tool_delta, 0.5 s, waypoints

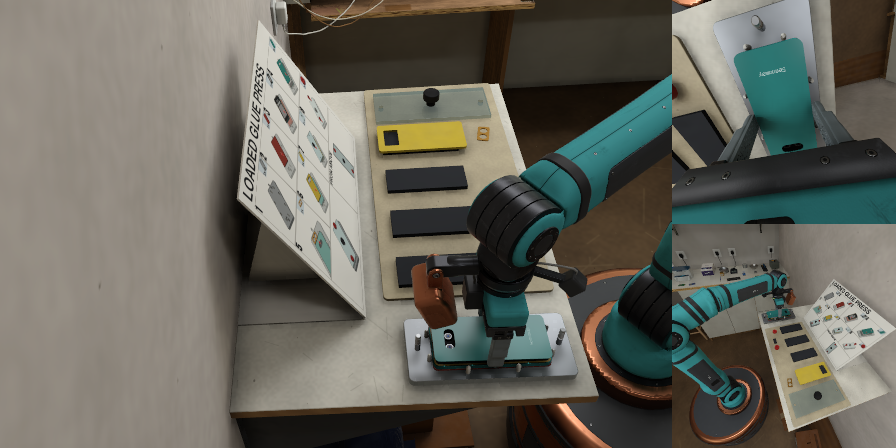R 173 787 528, 0 100 0, 0 0 -100, 71. Camera 832, -4 73 69, 100 5 0

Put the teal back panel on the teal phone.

R500499508500500500498
